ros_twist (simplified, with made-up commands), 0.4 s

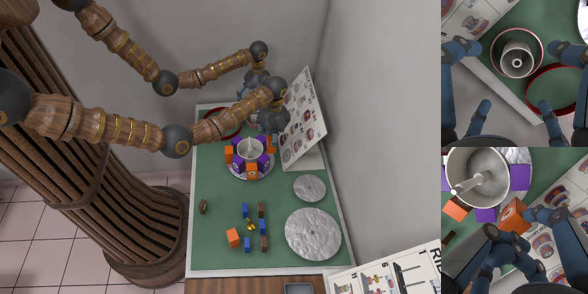R 728 109 183, 0 0 -100, 100 0 0, 0, tips 0 20 150, 31 1 181, 0 -24 107, -30 1 180. L 686 381 149, 0 0 -100, 13 -99 0, 136, tips 0 78 178, 78 0 179, 0 -78 179, -78 0 179. Base. Camera 602 -698 1195, -8 60 -79, 100 0 -9

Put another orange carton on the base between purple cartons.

right_twist: {linear: {x: 0.000, y: 0.000, z: -0.143}, angular: {x: -0.02, y: 0.01, z: -0.02}}
right_gripper: {position: 0.000}
right_thumb: {thumb_x: 0.000, thumb_y: 0.000, thumb_z: 0.000}
right_index: {index_x: 0.000, index_y: 0.000, index_z: 0.000}
right_middle: {middle_x: 0.000, middle_y: 0.000, middle_z: 0.000}
right_ring: {ring_x: 0.000, ring_y: 0.000, ring_z: 0.000}
left_twist: {linear: {x: 0.000, y: 0.000, z: 0.000}, angular: {x: 0.00, y: 0.00, z: 0.00}}
left_gripper: {position: 0.137}
left_thumb: {thumb_x: 0.000, thumb_y: 0.000, thumb_z: 0.000}
left_index: {index_x: 0.000, index_y: 0.000, index_z: 0.000}
left_middle: {middle_x: 0.000, middle_y: 0.000, middle_z: 0.000}
left_ring: {ring_x: 0.000, ring_y: 0.000, ring_z: 0.000}
cmd_vel: {linear: {x: 0.000, y: 0.000}, angular: {z: 0.000}}
